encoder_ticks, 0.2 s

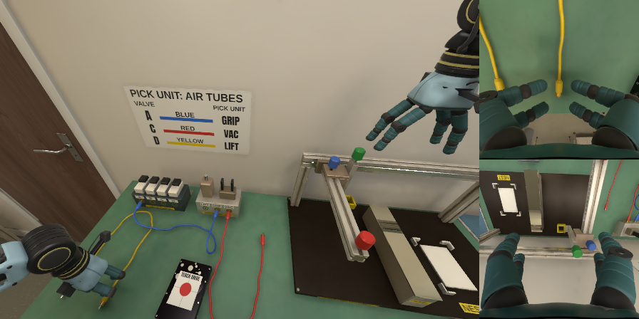R joints 129 49 -105 77 -69 110 118, 493 -315 408, 0 0 -100, 0 100 0, 112, tips 19 -66 131, 19 66 131, -19 66 131, -19 -66 131. L joints 85 106 -114 134 69 -67 116, 278 386 48, 3 0 -100, -9 -100 0, 28, tips 19 22 109, 19 -22 109, -19 -22 109, -19 22 109. Torso joints 769. Base. Camera 138 8 620, 78 7 -63, 9 -100 0
3513,2609,853,2926,1266,3299,3394,112,19,-66,131,19,66,131,-19,66,131,-19,-66,131,3011,3257,751,3569,2836,1287,3370,28,19,22,109,19,-22,109,-19,-22,109,-19,22,109,769,0,0,2048

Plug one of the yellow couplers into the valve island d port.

3513,2608,853,2926,1266,3299,3394,112,19,-66,131,19,66,131,-19,66,131,-19,-66,131,3001,3235,733,3549,2822,1313,3377,28,19,22,109,19,-22,109,-19,-22,109,-19,22,109,769,0,0,2048
